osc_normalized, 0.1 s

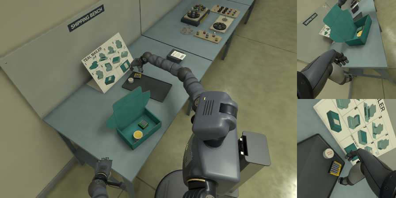R 567 -714 79, -4 -25 -97, 99 -14 0, 68, tips 14 5 125, 24 88 126, 6 88 125, -10 40 66, -21 39 60. L 502 112 133, 13 -14 -98, -18 97 -17, 40, tips 14 -19 124, 21 -74 126, 4 -74 125, -13 -75 121, -27 -77 109. Base. Camera 214 411 1152, 14 -62 -77, -98 -22 -1

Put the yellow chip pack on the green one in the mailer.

[-0.002, -0.011, -0.082, 0.000, 0.000, 0.000, -0.44, 0.000, 0.000, 0.000, 0.000, 0.000, 0.000, 0.000, 0.000, 0.000, 0.000, 0.000, 0.000, 0.000, 0.000, 0.000, 0.000, 0.000, 0.000, 0.000, 0.000, 0.000, 0.17, 0.000, 0.000, 0.000, 0.000, 0.000, 0.000, 0.000, 0.000, 0.000, 0.000, 0.000, 0.000, 0.000, 0.000, 0.000, 0.000, 0.000, 0.000]
